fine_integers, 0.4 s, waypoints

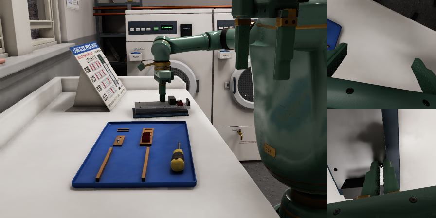R 319 -552 50, 0 0 -100, -3 -100 0, 8. L 370 293 286, 0 0 -100, 0 100 0, 110. Base. Camera 646 770 355, -23 -94 -25, -97 25 -2
31879,-55249,5043,-31408,400,-67,784,36971,29300,28591,-29,31399,-7,11000,0,0,0

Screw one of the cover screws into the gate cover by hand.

31884,-55251,5071,-28794,12672,70,542,36946,29317,28585,-29,31393,-2,11000,11,31,6
